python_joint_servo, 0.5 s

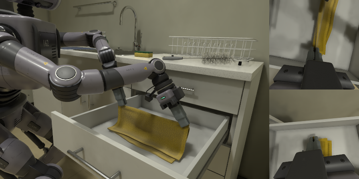R joints 65 25 -51 58 25 -80 61, 675 -346 740, 47 -36 -80, -62 -78 -1, 4. L joints 95 -13 -107 69 83 -60 42, 476 -150 740, 33 -22 -92, -69 -72 -8, 6. Torso joints 200. Camera 432 -877 998, 13 96 -26, 99 -12 5
right.servo_j([1.132, 0.438, -0.894, 1.009, 0.429, -1.395, 1.064])
right.gripper.move(0.004)
left.servo_j([1.666, -0.225, -1.866, 1.197, 1.443, -1.043, 0.727])
left.gripper.move(0.006)
torso.move(0.200)

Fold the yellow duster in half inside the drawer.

right.servo_j([1.121, 0.207, -1.018, 0.622, 0.262, -0.998, 1.139])
right.gripper.move(0.000)
left.servo_j([1.503, -0.267, -1.947, 0.890, 1.479, -1.073, 0.487])
left.gripper.move(0.007)
torso.move(0.201)
